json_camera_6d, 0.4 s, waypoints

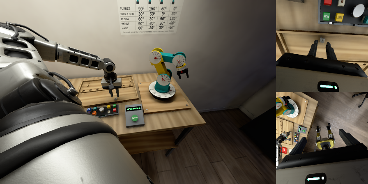R 284 -137 69, 0 73 68, 71 48 -52, 110. L -153 19 608, 0 73 68, -100 2 -2, 28. Base. Head 45 43. Camera 483, 0 -73 -68
{"right": {"position": [0.284, -0.137, 0.069], "rotation": [0.706, -0.484, 0.517, 0.708, 0.483, -0.516], "gripper": 0.110}, "left": {"position": [-0.153, 0.019, 0.608], "rotation": [0.026, 0.679, -0.734, -1.000, 0.019, -0.018], "gripper": 0.028}, "base": [0.000, 0.000, 0.000], "head": [0.785, 0.751]}

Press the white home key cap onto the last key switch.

{"right": {"position": [0.284, -0.137, 0.070], "rotation": [0.706, -0.484, 0.517, 0.708, 0.483, -0.516], "gripper": 0.110}, "left": {"position": [-0.153, 0.041, 0.630], "rotation": [0.034, 0.684, -0.729, -0.999, 0.025, -0.024], "gripper": 0.028}, "base": [0.000, 0.000, 0.000], "head": [0.784, 0.751]}
